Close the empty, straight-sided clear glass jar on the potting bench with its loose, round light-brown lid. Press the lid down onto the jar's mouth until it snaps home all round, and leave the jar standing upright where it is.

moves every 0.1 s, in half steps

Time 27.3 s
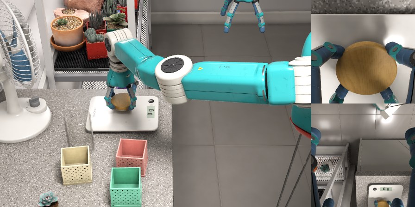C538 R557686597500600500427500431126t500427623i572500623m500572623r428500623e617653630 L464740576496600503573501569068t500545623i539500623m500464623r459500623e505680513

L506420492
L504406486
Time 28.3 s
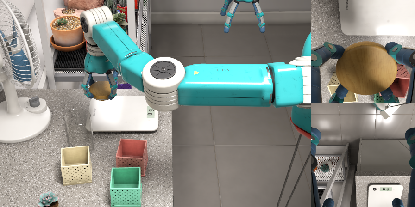C538 R557686597500600500427500431126t500427623i572500623m500572623r428500623e617653630 L452710547495600503573502569068t500545623i539500623m500464623r459500623e497665488

L430514433i457502478m499542477r546502477
L433516445i457502478m499542477r546502477
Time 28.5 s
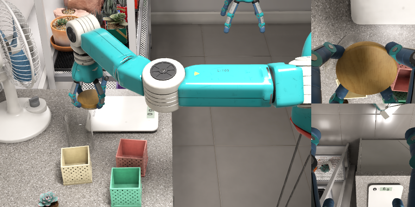C538 R557686597500600500427500431126t500427623i572500623m500572623r428500623e617653630 L444712540495600502572502569068t500545623i539500623m500464623r459500623e497665487

L444514458500500500500i457502478m499542477r546502477
L460508472i457502478m499542478r546502477
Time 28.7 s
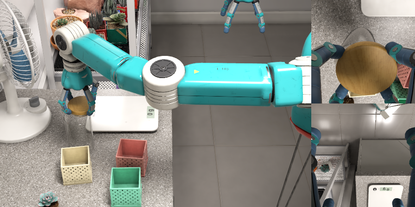C538 R557686597500600500427500431126t500427623i572500623m500572623r428500623e617653630 L438713536496600502572501569068t500545623i539500623m500464622r459500623e497665489

L476502482i457502478m499542478r546502477
L489500491i457502479m499542478r546502477
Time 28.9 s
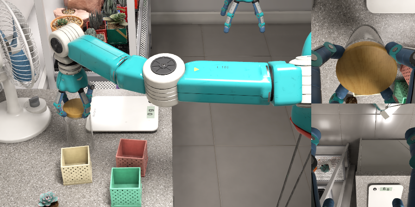C538 R557686597500600500427500431126t500427623i572500623m500572623r428500623e617653630 L435714534495600502572502569068t500545623i539500623m500464622r459500623e498665492

Li457503479m499542478r546503477
L502498499i457503479m499542478r546503477
